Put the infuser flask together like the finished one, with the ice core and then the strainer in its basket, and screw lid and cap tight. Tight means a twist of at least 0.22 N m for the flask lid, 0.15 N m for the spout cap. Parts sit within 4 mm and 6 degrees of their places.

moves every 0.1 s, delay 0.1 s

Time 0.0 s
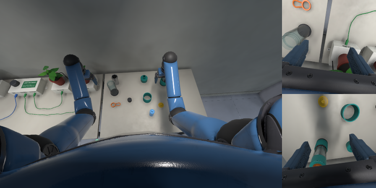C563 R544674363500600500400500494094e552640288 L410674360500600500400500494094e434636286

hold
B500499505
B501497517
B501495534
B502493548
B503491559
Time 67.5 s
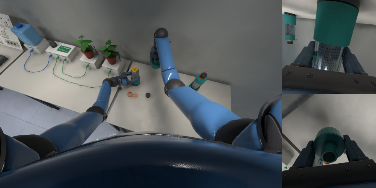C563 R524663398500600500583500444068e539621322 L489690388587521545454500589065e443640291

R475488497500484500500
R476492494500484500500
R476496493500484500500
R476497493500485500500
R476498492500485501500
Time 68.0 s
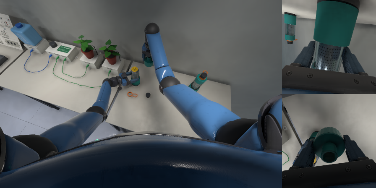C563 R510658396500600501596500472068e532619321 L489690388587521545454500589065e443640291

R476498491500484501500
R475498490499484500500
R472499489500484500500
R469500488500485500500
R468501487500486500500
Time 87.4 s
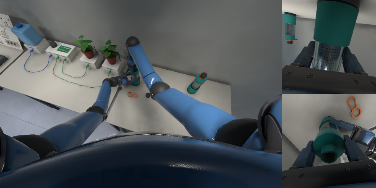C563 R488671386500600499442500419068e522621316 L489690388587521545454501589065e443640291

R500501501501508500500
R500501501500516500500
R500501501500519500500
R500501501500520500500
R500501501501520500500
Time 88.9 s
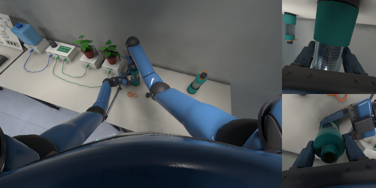C563 R487671386500600500401500483068e522622315 L489690388587521545454501589065e443640291

hold
hold
R501501501500508500500
R501501501500516500500
R501501501500522500500
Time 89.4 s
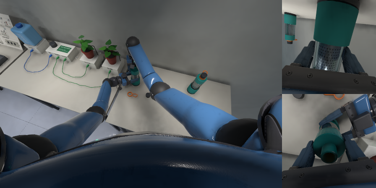C563 R487671386500600499400500495068e522621315 L489690388587521545454501589065e443640291

R501501501500524500500
R501501501500517500500
hold
hold
hold
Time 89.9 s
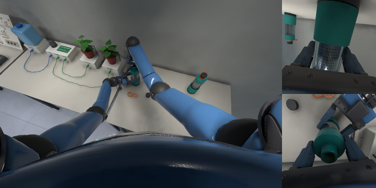C563 R487671386500600499402500519068e523621316 L489690388587521545454501589065e443640291

R501501501500508500500
R501501501500516500500
R501501501500522500500
R501501501500524500500
R501501501500516500500
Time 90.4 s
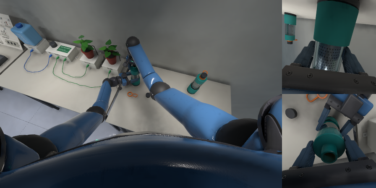C563 R487671386500600499411500546068e523621316 L489690388587521545454501589065e443640291

R501501501500506500500
hold
hold
R501501501500508500500
R501501501500517500500
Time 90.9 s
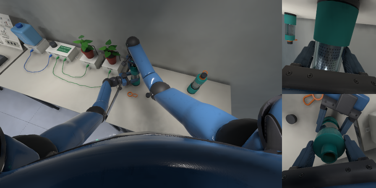C563 R487671386500600499416500555068e522621316 L489690388587521545454501589065e443640291

R501501501500523500500
R501501501500524500500
R501501501500516500500
hold
hold
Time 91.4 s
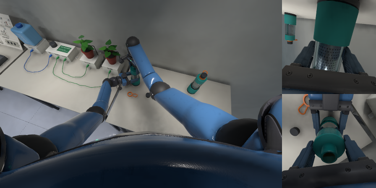C563 R487671386500600499437500577068e522621316 L489690388587521545454500589065e443640291

R502501501500508500500
R502501501500517500500
R502501501500524500500
R501501501500527500500
R501501501500519500500
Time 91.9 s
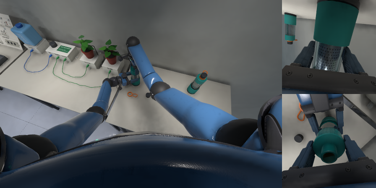C563 R487671386499600500464500593068e523621316 L490690388587521545454500589065e443640291

hold
hold
hold
R502501500500509499500
R502501501500517499500
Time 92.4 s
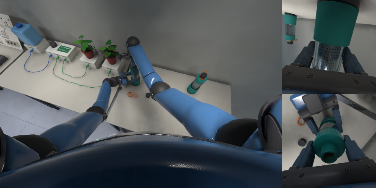C563 R487671386499600500474500597068e523621316 L490690388587521545454500589065e443640291

R502501501500525500500
R502501501500528500500
R502501500500519500500
hold
R501501500500503499500
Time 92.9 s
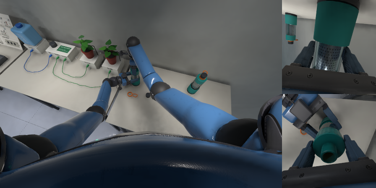C563 R487671386499600500506500600068e523622315 L490690387587521544455500589065e443640291

hold
hold
R502500501500508500500
R502501501500513500500
R501501500500510500500
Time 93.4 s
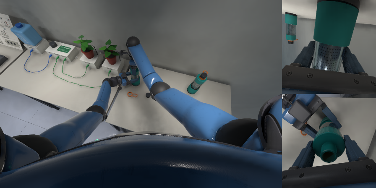C563 R487671386499600500515501599069e523621316 L489690387587521544455501589065e443640292

R500501500 L500500500501499500500
hold
hold
R500500501500501500514
R500500501500501500511
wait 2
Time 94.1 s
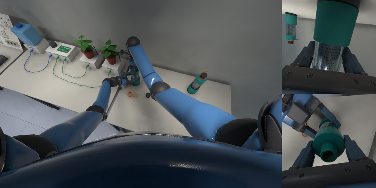C563 R487671386500600499518501598068e523621316 L489690387587521544455501589065e442640292

hold
R500500500
hold
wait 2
R500496500
R500492499
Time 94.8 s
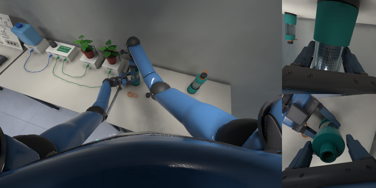C563 R487671387500600500519500598079e523621316 L489690387587521545454500589065e443640291

R501486499
R504482499
R510483498500498500500
R516487496500496500500
R520491496500495500500
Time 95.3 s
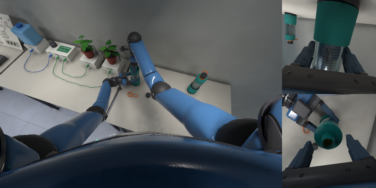C563 R491663385499600500516500599079e525623315 L489690387587521545454500589065e443640291

R520493496500495500500
R516496496
R510498498500498499500
R505499499
hold
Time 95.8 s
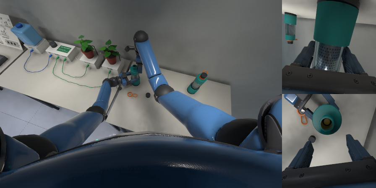C563 R498661384500600500510500599079e528626314 L489690387587521545454500589065e442640291

hold
hold
R501501498500497501478
R504502496501494501500
R507503494502490500500
R510504492503485500500
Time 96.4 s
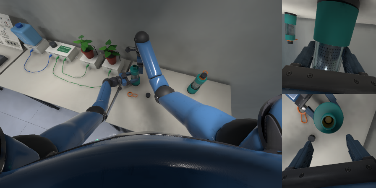C563 R500661383499600501504499600076e529628312 L489690387587521545454500589065e443640291

R512505490504483501500
R512505489504482501500
R512506489504482500500
R512506489504482500500
R510506489504482501500
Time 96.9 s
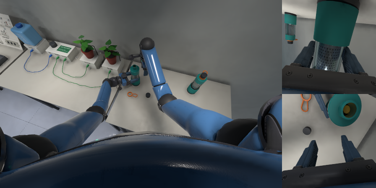C563 R506664377497600508471491595057e535636303 L489690388587521545454500589065e443640291

R508506489503482500500
R503508488503482499500
R497509487503482499500
R494510486503482499500
R493510486504482498500
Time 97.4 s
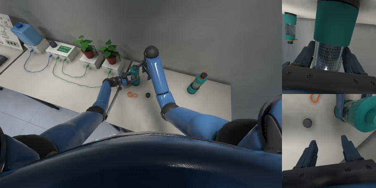C563 R508668371493599513440486579057e538642294 L489690387587521545454500589065e442640291

R493510486504482498500
R493510487504482499500
R493510487503482499500
R493511487503482498500
R493511487504482498500
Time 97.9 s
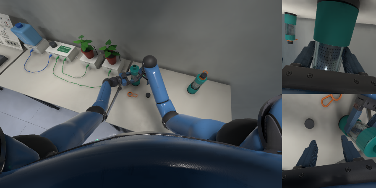C563 R504674363491598517417483552057e539646285 L489690388587521545454500589065e443640291

R493511487504482499500
R493510487503482499500
R492510488503482499500
R490511491504482498500
R488511494504482498500
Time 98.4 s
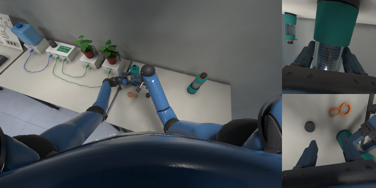C563 R500680357487597520403483519057e541649277 L489690388587521545454500589065e443640291

R488511496504482498500
R488511497504482498500
R487511497504482498500
R487511497504482498500
R487511497504482498500
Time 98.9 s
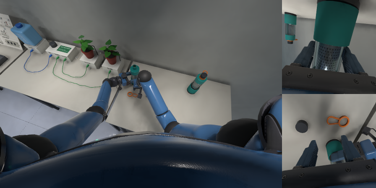C563 R493686355484596523402487484057e541650274 L489690388587521545454500589065e443640291

R487511497505482498500
R487510497505482498500
R487511497504482498500
R487511497504482498500
R487511497504483498500
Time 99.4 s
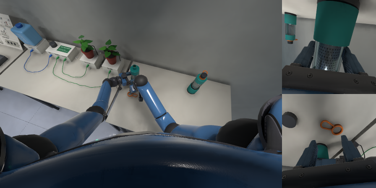C563 R486693353479595524413494451057e541650272 L489690388587521545454500589065e443640291

R487512498504483498500
R486515500504484498500
R485520506503490499500
R485525511
R489521510500500500500
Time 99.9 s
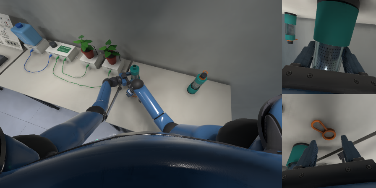C563 R478702354476594524429500430057e538649275 L489690388587521545454500589065e443640291

R493513507
R496506504
hold
hold
hold
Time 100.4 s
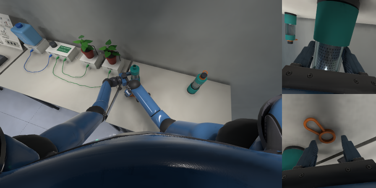C563 R475707357476594524428500430057e536648277 L489690388587521545454500589065e443640291

R501502500
R500504501
R500507502
R499508503
R499507503
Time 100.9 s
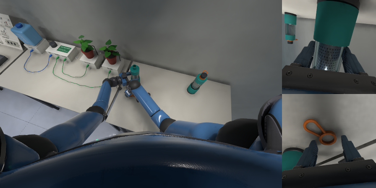C563 R475710357476594524428500430057e535648278 L489690388587521545454500589065e443640291

R500504502
hold
R500500500
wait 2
R500500499500500500460
R500501499500500500460
R500501500500500500460
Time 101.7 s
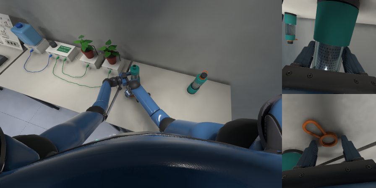C563 R475711358476594524428500430057e535647279 L489690388587521545454500589065e443640291

hold
R500499500500500500460
R500499500500500500460
R500500500500500500490
R500500500500500500490
R500500500500500500490
hold
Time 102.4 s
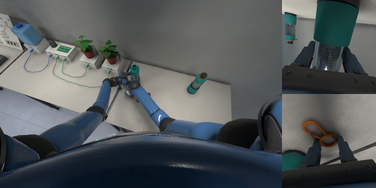C563 R475712358476594524428500430042e535647279 L489690388587521545454500589065e443640291

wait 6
R502495497
R504489495
R507481491
R510474489
R511470489500499500500
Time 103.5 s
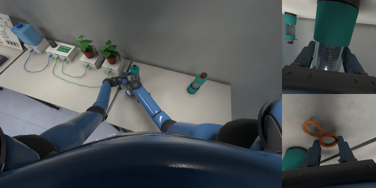C563 R478704354476594525428500430042e538649275 L489690387587520545454500589065e443640291

R511468491500497500500
R510466497499492499500
R508465502499488499500
R507464505500487500500
R507464505500487500500
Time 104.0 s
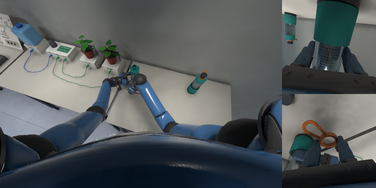C563 R483685353473594521440500420042e540649275 L489690388587521545454500589065e443640291

R508463505500487500500
R508464506500486500500
R506466508499486500500
R505470510499486500500
R503476515500484500500
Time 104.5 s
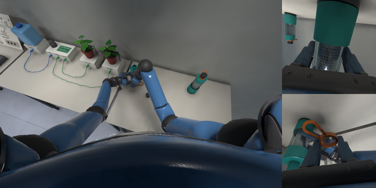C563 R487666357468594513463500407042e537646285 L489690388587521545454500589065e443640291

R502480520500482500500
R502482522500482499500
R501483522500482500500
R501483522500483500500
R501484522500483500500
